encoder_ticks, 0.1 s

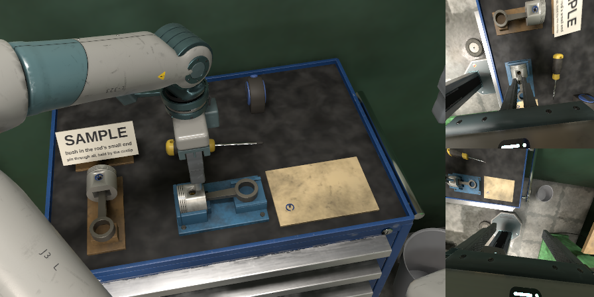R joints 123 38 -68 112 -47 115 -91, 401 -188 339, 0 0 -100, 0 -100 0, 128. L joints 138 34 -133 114 -57 67 149, 532 201 119, 0 -1 -100, 100 0 0, 13. Torso joints 680. Camera -2 209 817, 64 -7 -77, -16 -99 -4
3444,2482,1273,3318,1516,3355,1011,128,3618,2437,537,3346,1396,2806,3738,13,680

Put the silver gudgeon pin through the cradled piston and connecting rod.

3443,2482,1272,3319,1516,3354,1011,128,3607,2456,548,3351,1378,2819,3744,0,681
